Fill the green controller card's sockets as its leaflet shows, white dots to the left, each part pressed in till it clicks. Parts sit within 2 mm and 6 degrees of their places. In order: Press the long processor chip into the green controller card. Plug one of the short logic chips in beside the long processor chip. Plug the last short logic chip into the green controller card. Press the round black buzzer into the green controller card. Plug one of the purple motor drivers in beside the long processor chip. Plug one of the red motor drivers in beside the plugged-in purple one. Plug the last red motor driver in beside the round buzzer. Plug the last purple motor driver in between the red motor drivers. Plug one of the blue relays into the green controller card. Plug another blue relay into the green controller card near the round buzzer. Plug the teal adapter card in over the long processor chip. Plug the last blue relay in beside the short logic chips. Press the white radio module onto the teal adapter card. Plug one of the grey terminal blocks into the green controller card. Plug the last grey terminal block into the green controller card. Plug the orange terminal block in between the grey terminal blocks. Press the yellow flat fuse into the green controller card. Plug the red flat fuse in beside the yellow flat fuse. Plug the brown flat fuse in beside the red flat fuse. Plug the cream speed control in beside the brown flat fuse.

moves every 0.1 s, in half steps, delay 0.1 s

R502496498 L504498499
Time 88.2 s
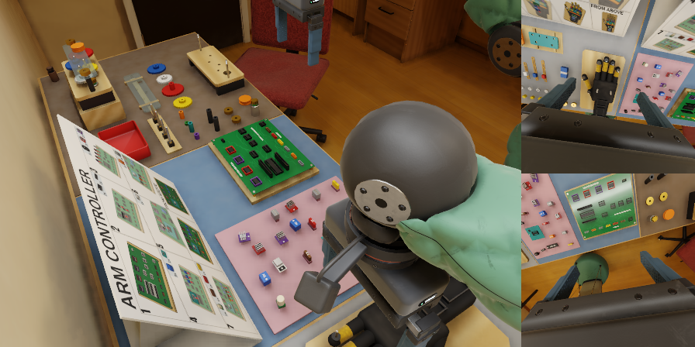C545 R514594430500600500454500589110e578527539 L523602297500600500454500589110e625594239

L508496491e500494500
L513496478e516478491
L522496462e539460479
L531498449e552450474
R504496501 L531494447e554448476
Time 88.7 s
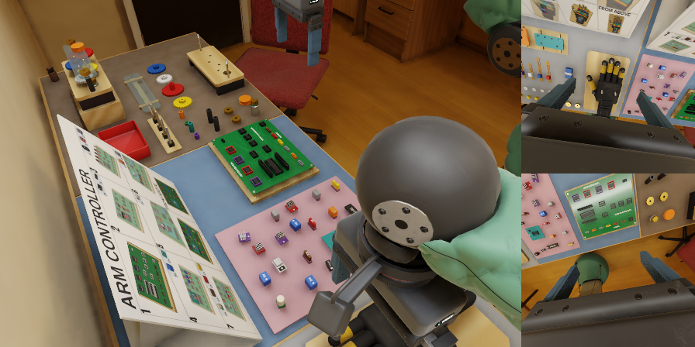C545 R514594430500600500454500589110e578527538 L526602292500600499454501589110e630589236

L525496456e542458484
L516498473e524474493
L509498488
hold
hold
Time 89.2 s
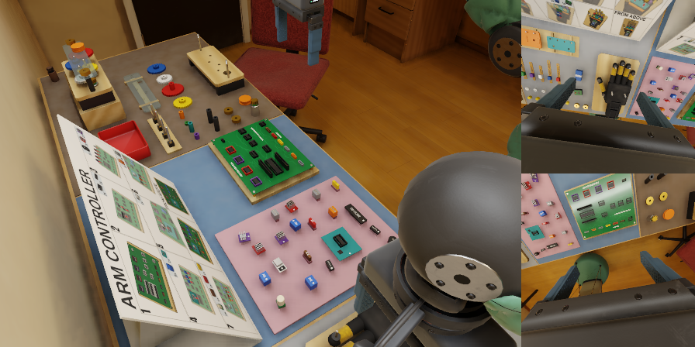C545 R514594430500600500454500589110e578527539 L530602284500600500454500589110e641579232

hold
hold
R504496499
L504494499
L506494499
hold
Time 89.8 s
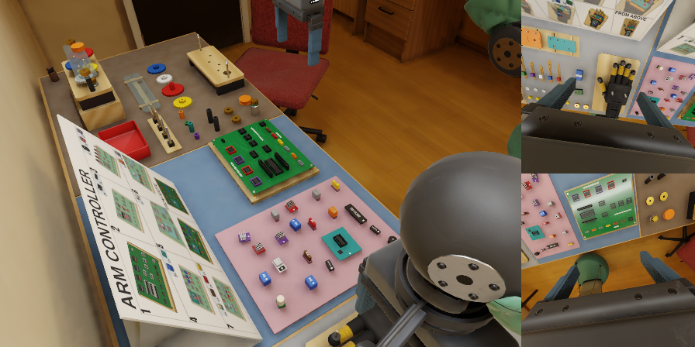C545 R514594430500600500454500589110e578527539 L530602284500600500454500589110e641579232

hold
L502496498
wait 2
R502496502
R503496507500502500500
R502496511
R501498513498504502500
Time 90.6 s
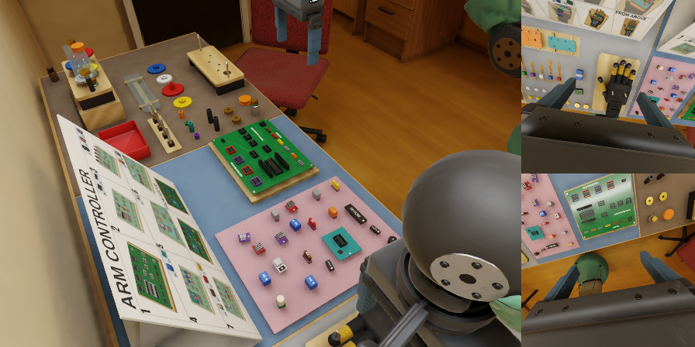C545 R514594431500600500454500589110e579527539 L531602284500600500454500589110e641579232

R501498516498504502500
R500498520498504500500
R499496524498506500500e501504504
R499498526498508500500e504504509
R500498529498508502500e503510513
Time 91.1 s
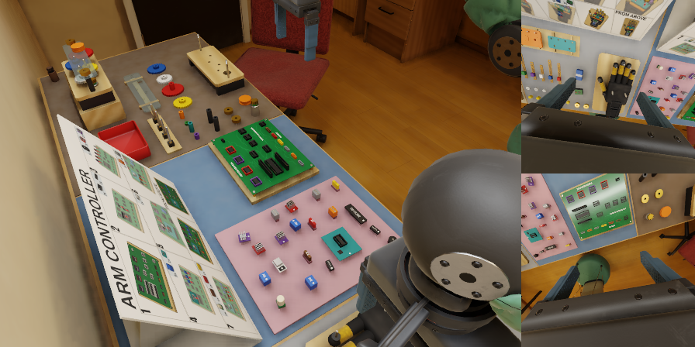C545 R513594435500600498458502591110e581531543 L531602284500600500454500589110e641579232

R499502533498508500500e503518517
R499502535496508499500e505520517
R499504536496508499500e506522522
R500504539496510499500e506522522
R500506539496510499500e505526524
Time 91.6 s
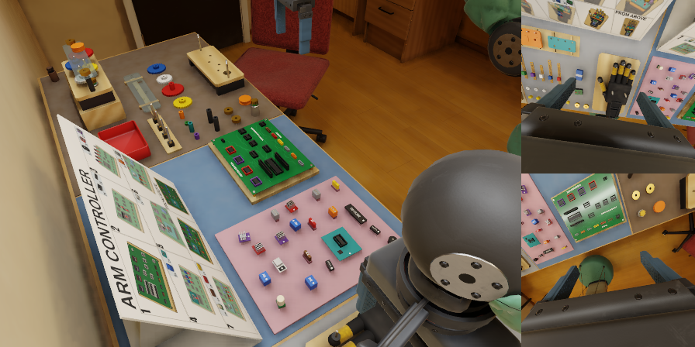C545 R512596445500600494465505594110e585538553 L530602284500600500454500589110e641579232

R502510539494510499500e507530526
R502512539494510499500
R502514541494510499500
R500516539495510497500
R503520535495510497500
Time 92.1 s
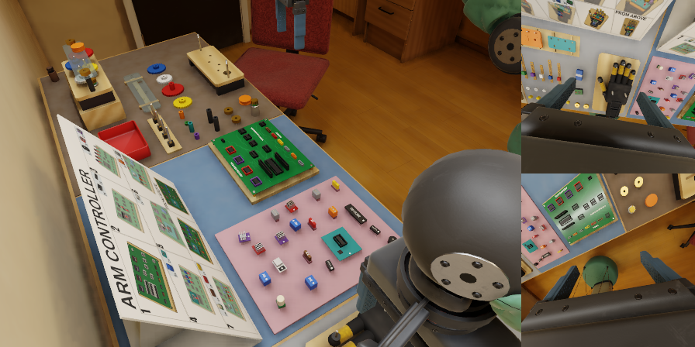C545 R512599454501599489473510596110e589547561 L531602284500600500454500589110e641579231

R503522533495510497500
R504524531493510496500
R505526527493510496500
R505530524493508494500
R505532517493508494500e493552515
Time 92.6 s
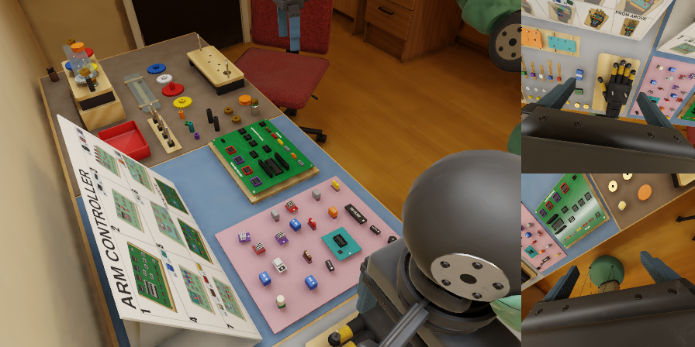C545 R512607463503598482483518597110e591564570 L531602284500600500454500589110e641579231

R505534513493508494500e489560514
R506534509493506494500e487564514
R505534503493504494500e481566510
R507538495493504494500e476576507
R506540489493502494500e469582502
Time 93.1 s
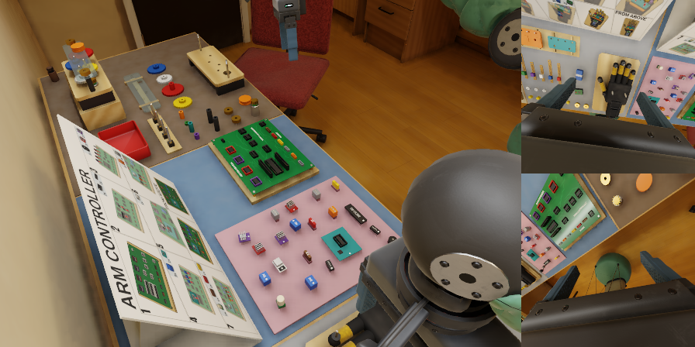C545 R512615466507597475489525596110e591576574 L531602284500600500454500589110e641579231

R506538483493502494500e465588499
R507536477493500494500e459588492
R506534469493500494500e455592489
R508534463493498493500e451588482
R507530458495496495500e448586477
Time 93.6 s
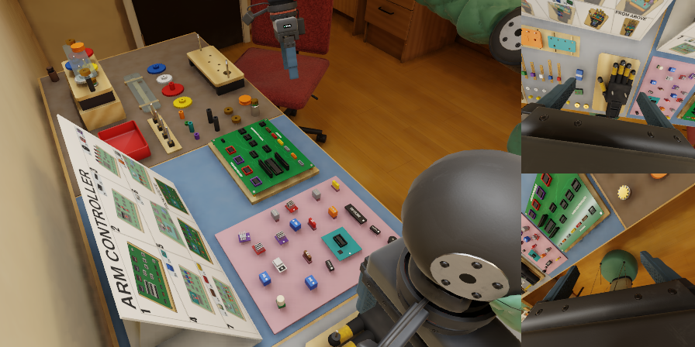C545 R513626461512594469492532594110e586593574 L531602284500600500454500589110e641579231

R508530453497496495500e446588473
R509526449497496495500e445580468 Le493500505
R510524443497494495500e444572466
R512520433496492497500e438574456
R512518423496490497500e431566449
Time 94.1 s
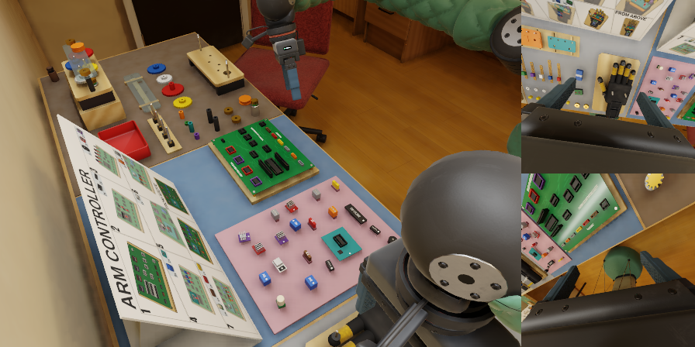C545 R514634450517592466491536593110e576609569 L531602284500600500454501589110e642578231

R513518425498492498500e435556448
R514510431500492498500e439542449
R518506430500490498500e440534447
R518502430502490500500e438526442
R518502430502490502500e442524443
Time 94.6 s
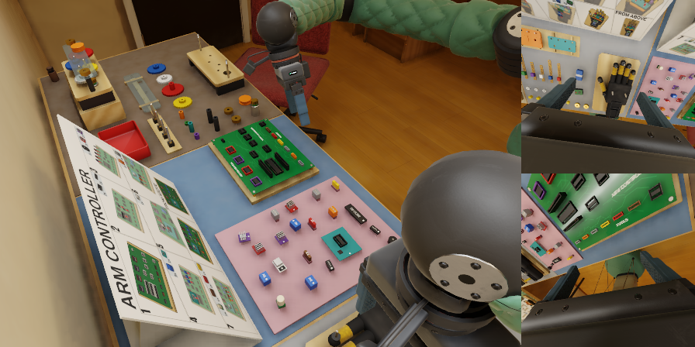C545 R517638431522592467484537591110e560620557 L530602284500600500454500589110e642578231

R519498428504490503500e438518434
R520496431504490503500e440512433
R522494431504490503500e444504435
R522494433505490505500e446500436
R523490437505490505500e448494434
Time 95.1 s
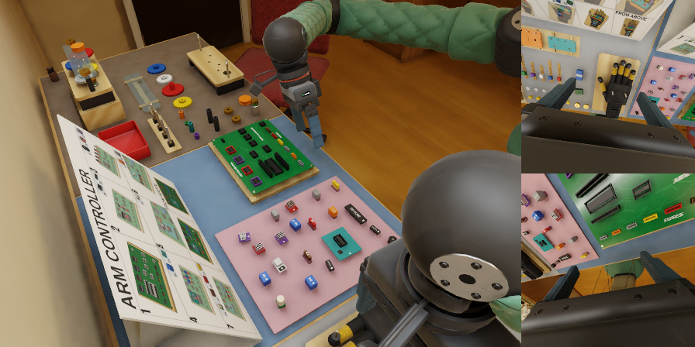C545 R521639413523593472475534591110e546623543 L531602284500600500454500589110e642578231

R525490438505490505500e450490435
R524490442507492506500e454486437
R524488444507492507500e456484436
R525486448507490507500e460478439
R524488452507490507500e463476441
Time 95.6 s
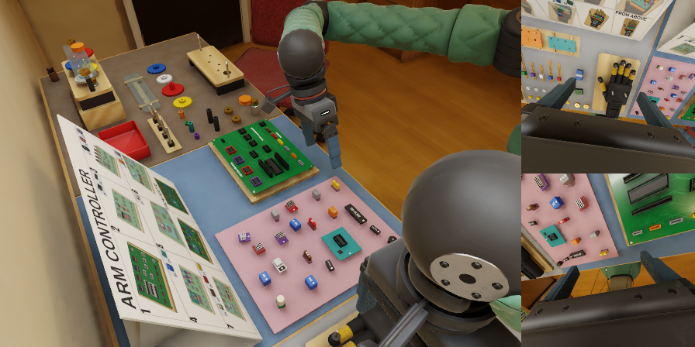C545 R527637396520596480465526590110e533617525 L531602284500600500454500589110e642578232

R523488456507492507500e467474442
R523488458506494509500e470476447
R522488462506494509500e473474445
R522490464509494508500e472476445
R519488467507494507500e476472448
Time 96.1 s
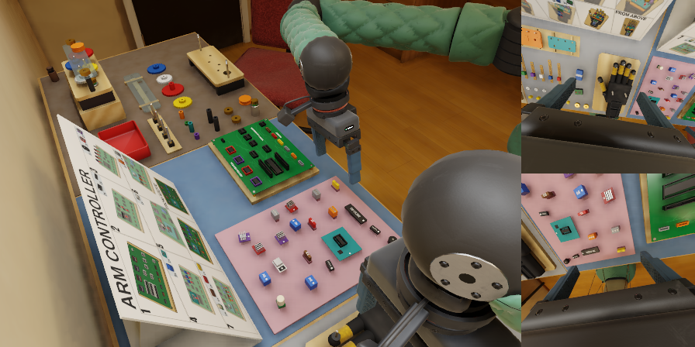C545 R532635386514598487458518589110e527611515 L531602284500600500454501589110e642578232

R519488469506494509500e480474451
R518488473506494509500e482472458
R517490475507496507500e484474460
R515490479505496507500e487476463
R514490480505496507500e488478467
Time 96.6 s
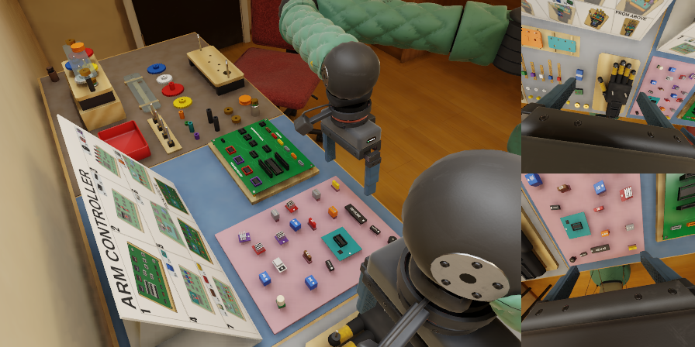C545 R537633377507600494452509587110e522601503 L531602284500600500454500589110e642578232

R513492484505498507500e490482469
R511492486505498505500e490484467
R509494488505498505500e491486474
R509494488503498505500e493488476
R508496491501498504500e495492483
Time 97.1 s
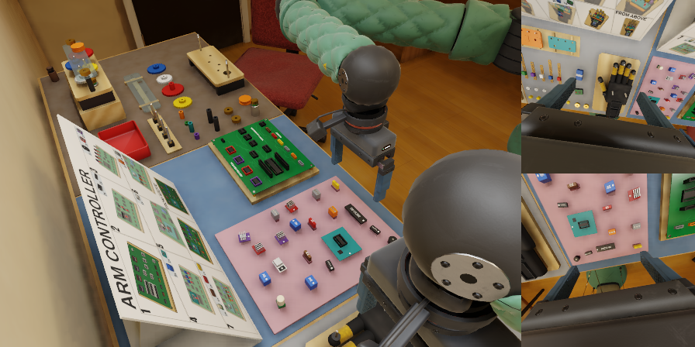C545 R539631374503600498450503586110e520596497 L531601284500600500454500589110e642578232

R507494493502498502500
R505494497502500502500
R505496497502500502500
hold
hold
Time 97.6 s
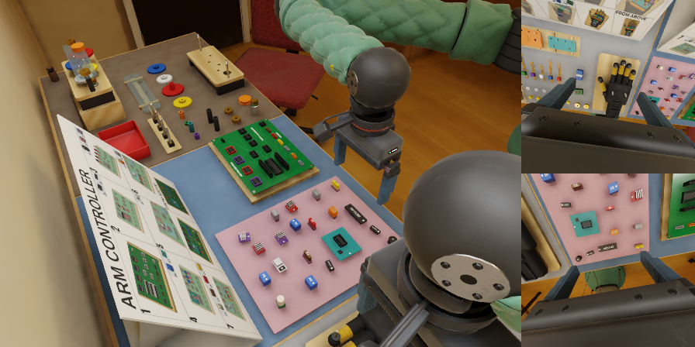C545 R540631372500600500449500586110e520594495 L531602284500600500454500589110e642578232

hold
hold
R502496500
R504494501
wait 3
R502508500500500500460
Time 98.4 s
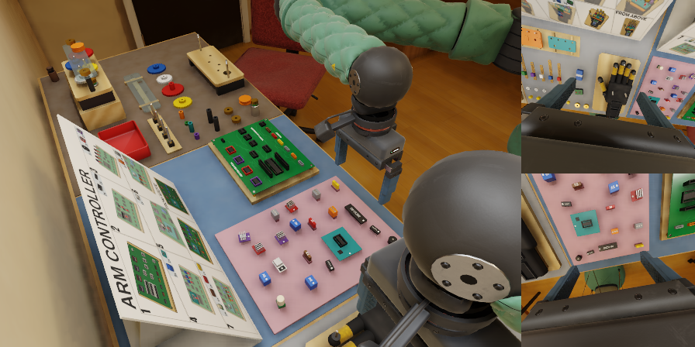C545 R540631372500600500449500586110e520594495 L531602284500600500454500589110e642578232

R504522501500500500460
R504540501500500500460 L502498500
R504550501500500500475
R504556501e498528500
R504552501
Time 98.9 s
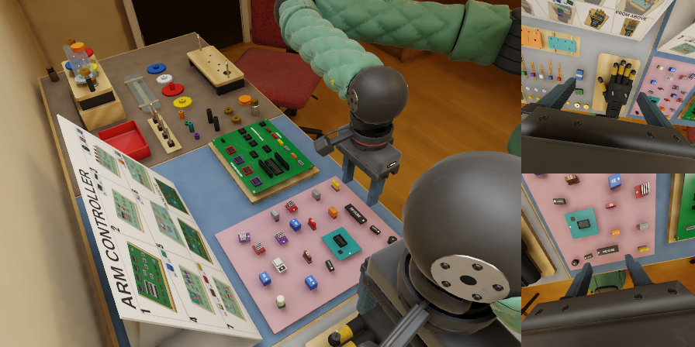C545 R541640372500600500449500586059e520598495 L531602284500600500454500589110e642578232

R502536498
R502524498
R502512500
hold
hold
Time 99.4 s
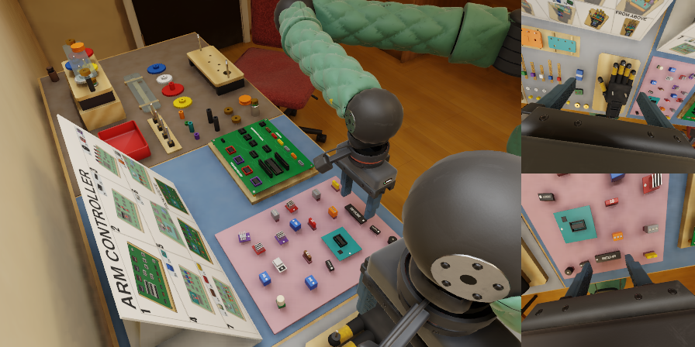C545 R541648372500600500449500586059e520602496 L531602284500600500454500589110e642579232

hold
R502516498
R502532498500502500500
R502532498
R502520500
R504510501
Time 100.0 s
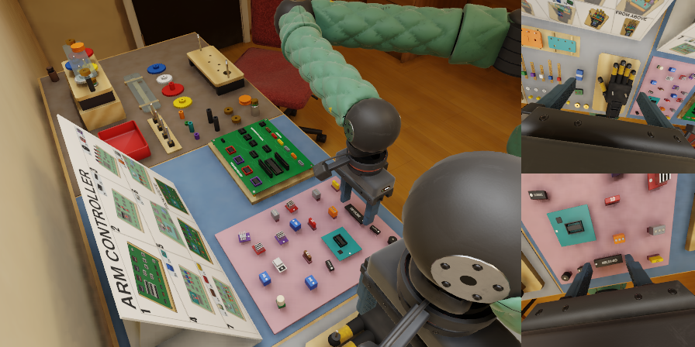C545 R541653372500600500450500586059e519604496 L531602284500600500454500589110e642579232

hold
R502498500
R502498500500500500483
hold
hold
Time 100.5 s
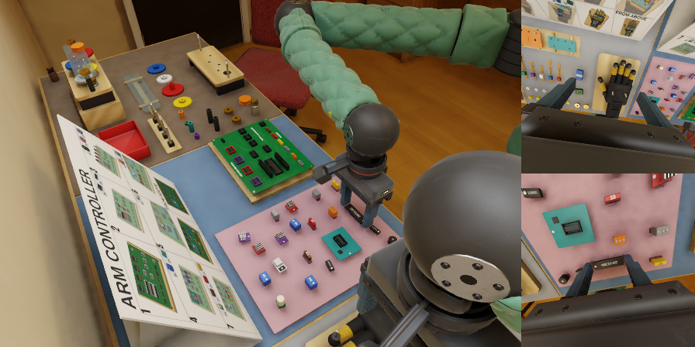C545 R541655372500600500450500586051e519605496 L531602284500600500454500589110e642579232

hold
R502494500
R502474500
R497454504
R478450518e506476520
R455460538e514482542
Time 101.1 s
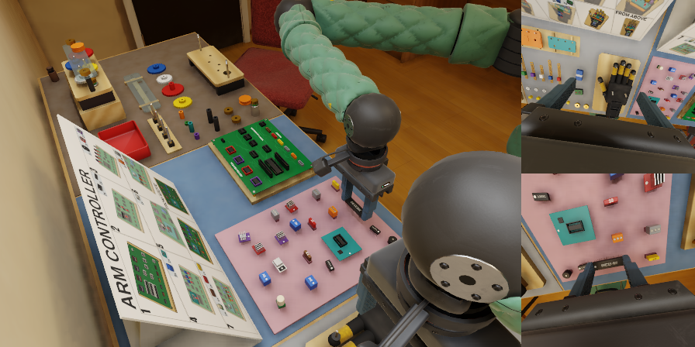C545 R540649373500600500449500586051e520603496 L531602284500600500454500589110e642579232

R435468556
R423476566
R418484569
R414488570
R416492570e526506554
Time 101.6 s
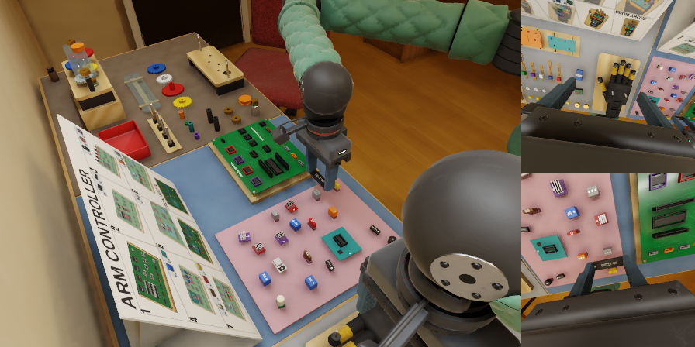C545 R519643390501600500450501586051e527602515 L531602284500600500454500589110e642578232

R421496567e523504546
R426500562e521504539
R438508553
R455510538
R475512523
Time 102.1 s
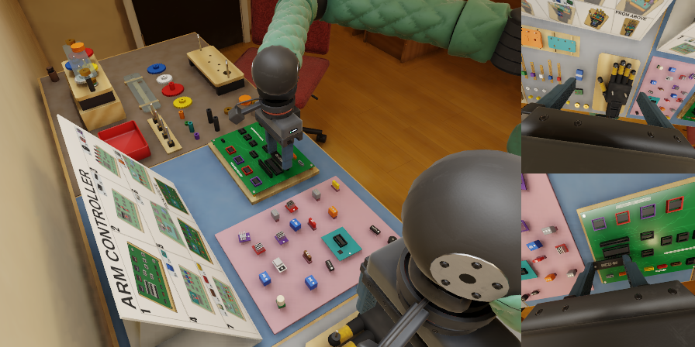C545 R501645405501600500450500586051e533603526 L531602284500600500454500589110e642578232

R490506508
R500500502
hold
hold
hold
hold
